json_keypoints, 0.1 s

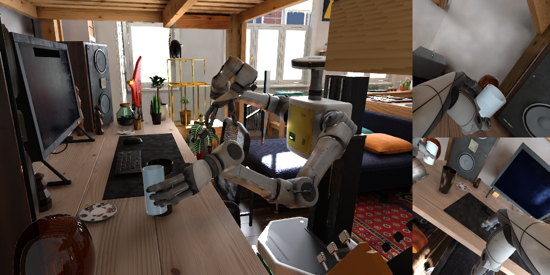R 553 99 195, 0 0 -100, 100 0 0, 104, tips 9 -10 133, 25 112 135, 7 113 135, -11 113 131. L 871 567 156, 94 -10 -33, -15 -98 -13, 43, tips 14 -20 134, 25 -79 135, 6 -79 135, -11 -79 131. Camera 901 1210 456, -23 -94 -26, -97 24 0
{"right": {"points": [553.9, 99.4, 314.5, 491.6, 99.2, 194.7, 615.3, 99.1, 194.3], "thumb": [8.8, -9.9, 133.1], "index": [24.9, 112.2, 134.9], "middle": [6.5, 112.7, 135.3], "ring": [-11.4, 113.1, 131.4]}, "left": {"points": [758.3, 578.6, 195.2, 866.4, 536.1, 151.9, 875.7, 597.7, 159.9], "thumb": [13.6, -20.0, 134.0], "index": [24.9, -78.8, 135.4], "middle": [6.0, -79.1, 135.3], "ring": [-11.3, -79.1, 131.4]}}

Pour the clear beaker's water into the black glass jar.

{"right": {"points": [553.5, 99.2, 314.6, 491.5, 99.2, 194.7, 615.2, 99.1, 194.5]}, "left": {"points": [749.4, 562.4, 206.5, 857.3, 530.3, 158.5, 865.0, 576.8, 169.0], "thumb": [14.6, -43.0, 128.0], "index": [23.9, -67.0, 132.5], "middle": [6.3, -72.9, 133.7], "ring": [-11.2, -75.6, 130.6]}}
